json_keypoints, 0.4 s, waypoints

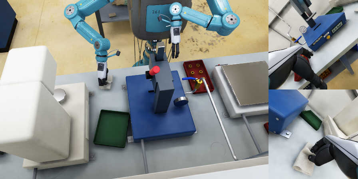R 450 -392 896, 1 0 -100, 95 -32 1, 2, tips 16 41 122, 21 56 124, 5 58 124. L 325 30 974, 0 0 -100, -100 0 0, 96, tips 15 12 123, 21 -106 124, 4 -106 125. Camera 1044 -277 1776, -51 5 -86, 13 99 -2
{"right": {"points": [449.4, -391.7, 1016.5, 439.9, -388.2, 896.4, 460.4, -395.0, 896.6], "thumb": [16.0, 40.6, 122.0], "index": [21.1, 56.0, 123.7], "middle": [4.5, 58.3, 123.6]}, "left": {"points": [324.7, 29.7, 1093.6, 266.7, 29.7, 973.6, 382.7, 29.8, 973.5], "thumb": [15.2, 12.0, 123.1], "index": [21.2, -105.7, 124.2], "middle": [4.1, -106.2, 125.3]}}

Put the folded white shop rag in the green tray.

{"right": {"points": [459.4, -393.0, 1056.5, 450.6, -389.7, 936.4, 469.5, -396.1, 936.6], "thumb": [16.1, 44.5, 120.8], "index": [20.9, 53.3, 122.7], "middle": [4.5, 57.8, 123.5]}, "left": {"points": [325.4, 29.7, 1093.9, 267.3, 29.7, 973.9, 383.3, 29.7, 973.9]}}
